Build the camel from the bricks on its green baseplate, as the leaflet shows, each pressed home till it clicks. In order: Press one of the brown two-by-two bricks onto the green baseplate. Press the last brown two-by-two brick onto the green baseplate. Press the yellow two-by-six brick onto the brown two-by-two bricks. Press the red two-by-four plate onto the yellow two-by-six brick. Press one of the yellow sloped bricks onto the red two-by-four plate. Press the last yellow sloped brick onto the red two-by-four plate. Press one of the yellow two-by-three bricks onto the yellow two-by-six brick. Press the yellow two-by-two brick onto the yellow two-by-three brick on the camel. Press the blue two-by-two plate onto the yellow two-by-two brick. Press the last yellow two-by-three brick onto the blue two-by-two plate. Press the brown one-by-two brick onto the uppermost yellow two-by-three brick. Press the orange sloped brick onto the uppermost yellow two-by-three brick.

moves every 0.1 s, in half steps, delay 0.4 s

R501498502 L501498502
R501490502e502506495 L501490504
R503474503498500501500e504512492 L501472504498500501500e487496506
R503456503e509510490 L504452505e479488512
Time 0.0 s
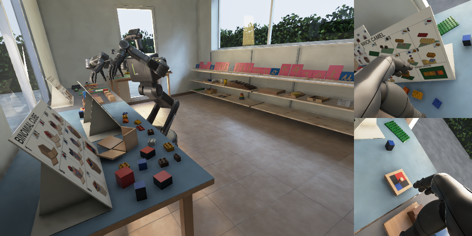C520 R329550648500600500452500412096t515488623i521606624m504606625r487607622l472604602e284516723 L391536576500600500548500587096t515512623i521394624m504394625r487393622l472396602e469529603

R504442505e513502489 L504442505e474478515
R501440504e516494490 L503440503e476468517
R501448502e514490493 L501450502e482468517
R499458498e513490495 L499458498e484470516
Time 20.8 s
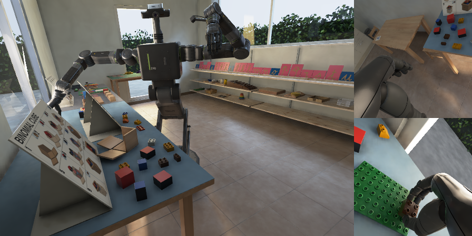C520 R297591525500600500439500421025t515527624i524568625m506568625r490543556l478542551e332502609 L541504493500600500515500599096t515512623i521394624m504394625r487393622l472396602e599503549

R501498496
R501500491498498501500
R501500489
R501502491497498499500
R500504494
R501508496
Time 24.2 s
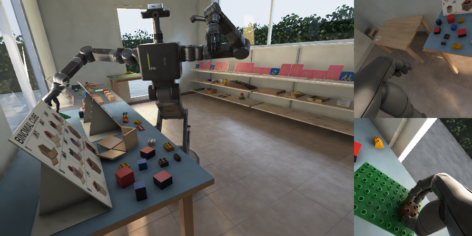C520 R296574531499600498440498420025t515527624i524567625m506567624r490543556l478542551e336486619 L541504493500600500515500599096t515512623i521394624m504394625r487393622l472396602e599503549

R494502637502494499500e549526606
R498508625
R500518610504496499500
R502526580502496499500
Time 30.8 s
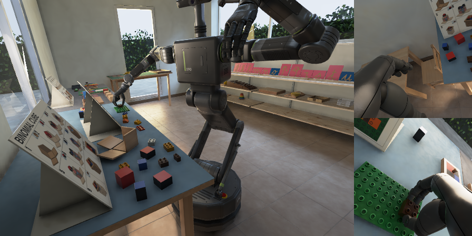C520 R378594606499600499411498454025t515527624i524567625m506567625r490543556l478542551e460501634 L544504402500600500563500578096t515512623i521394624m504394625r487393622l472396602e622503420

Rt501511497i499495499m500494498
Rt500499500i500501500m500501500
Rt500499500
Rt500499500i500502500m500502500
Rt500499500i500502500m500502500
Rt500495500i500505500m500505500r500499501l500500501
Rt500490500i500508500m500508500r500498503l501498503
Rt500492500i500506500m500506500r500499503l500499502
Rt500496500i500502500r500499506l500498505
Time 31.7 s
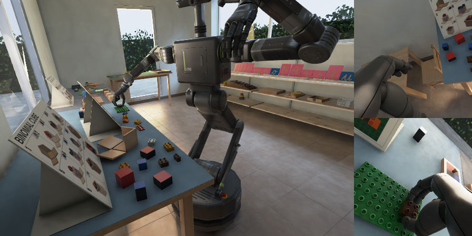C520 R378594606498600499411498454030t515524624i524570625m506570625r490543556l478542551e460501634 L544504402500600499563500578096t515512623i521394624m504394625r487393622l472396602e622503420

R501496497r500499505l500499503
R501486497r500500504l500500503
R501474497r500500502l501500502
R501460497r500500502l501499502
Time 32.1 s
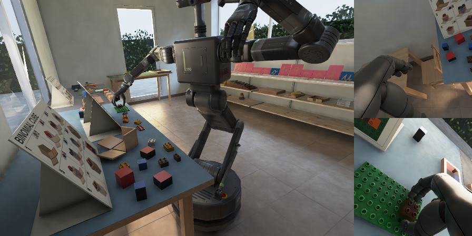C520 R378594606498600499411498454046t515516624i524577625m506577625r490542559l478540554e460501634 L544504402500600499563500578096t515512623i521394624m504394625r487393622l472396602e622503420

R502454495500498500500i500501500l500500502
R515456470500486500500l500500501
R532466432500470500500r500500501
R546478400500456500500
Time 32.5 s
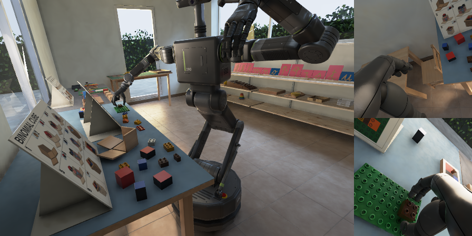C520 R378591606498600499411498454046t515516624i524577625m506578625r490541564l478539558e461498634 L544504402500600499563500578096t515512623i521394624m504394625r487393622l472396602e622503420

R555488382500450500500
R559492374500450500500
R563494375500452500500
R563496375500454500500
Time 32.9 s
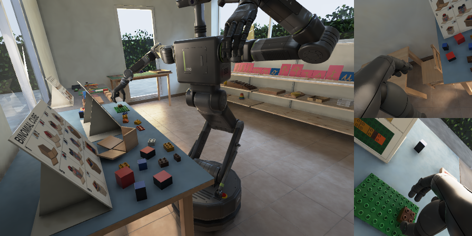C520 R382584598498600498417498444047t515516624i524577625m506578625r490541566l478539559e463496635 L544504402500600499563500578096t515512623i521394624m504394625r487393622l472396602e622503420

R561496376500456500500
R559498376500456500500
R559500381500458500500
R559498383500460500500
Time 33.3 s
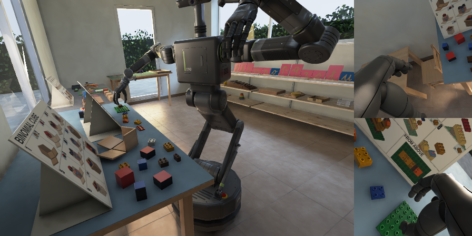C520 R393583574498600499441498420047t515516624i524578625m506578625r490541566l478539559e459494633 L544504402500600500563500578096t515512623i521394624m504394625r487393622l472396602e622503420

R557496381500464500500
R557496375500464500500
R557498371502466499500
R562500373502468499500
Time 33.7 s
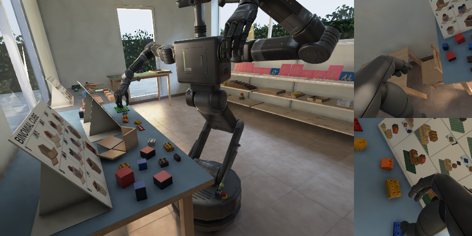C520 R405583551498600499466498406047t515516624i524578625m506578625r490541566l478539559e447494627 L544504402500600500563500578096t515512623i521394624m504394625r487393622l472396602e622503420

R566500376500470500500
R567498380500472500500
R563496381500474500500
R561496380500476500500
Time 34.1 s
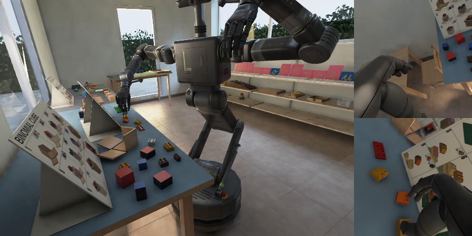C520 R416582527499600499490499401047t515516624i524578625m506578625r490541566l478539559e431499616 L544504402500600499563500578096t515512623i521394624m504394625r487393622l472396602e622503420

R557496381498476501500e441540383
R558496379500478500500
R560494374500480500500
R562498373500482500500
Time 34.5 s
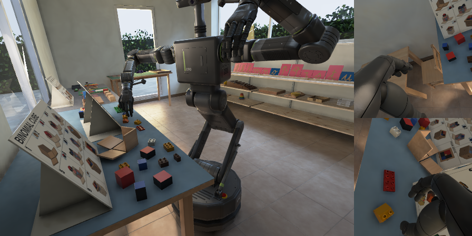C520 R428582503499600500508500400047t515516624i524578625m506578625r490541566l478539559e417509598 L544504401500600499563500578096t515512623i521394624m504394625r487393622l472396602e622503420

R561498376498484501500
R561496376498486501500
R562494377498486501500e508516358
R559496376500488500500e520510360
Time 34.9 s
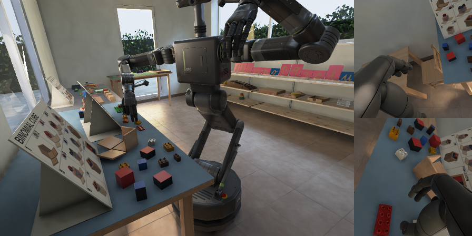C520 R439582479499600500523500403047t515516624i524578625m506578625r490541566l478539559e408517571 L544504401500600500563500578096t515512623i521394624m504394625r487393622l472396602e622503420

R559500376500490500500e531510363
R561502376499492498500e544514369
R564504377497492499500e554514374
R562502377498494501500e565510381
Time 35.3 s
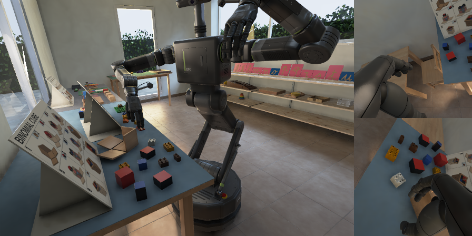C520 R451581454499600500533500405047t515516624i524578625m506578625r490541566l478539559e408521543 L544504401500600500563500578096t515512623i521394624m504394625r487393622l472396602e622503420

R561500382498496501500e573508386
R558498385498496501500e580506394
R556502386e589506402
R549508401
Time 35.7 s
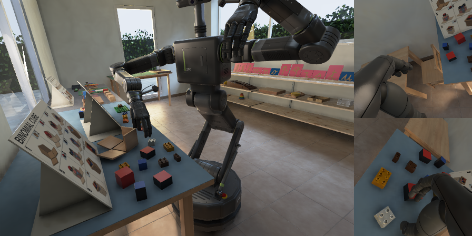C520 R463582429500600500538500408047t515516624i524578625m506578625r490541566l478539559e418523517 L544504401500600500563500578096t515512623i521394624m504394625r487393622l472396602e622503420

R541514423
R523520456
R509522482
R497516499
